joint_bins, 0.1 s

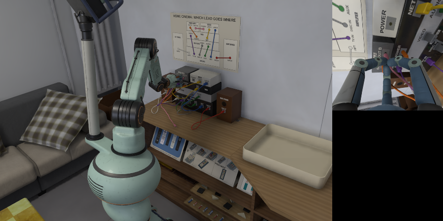R joints -33 44 99 -146 54 1, 655 307 239, 97 10 -21, -23 35 -91, 1, tips 0 -8 142, 7 3 136, -9 3 136. Torso joints 277. Base. Camera -662 -915 923, 61 65 -45, 70 -71 -7

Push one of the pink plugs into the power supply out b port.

128 128 128 128 128 128 0 128 127 128 128 128 128 128 128 128 128 128 128 128
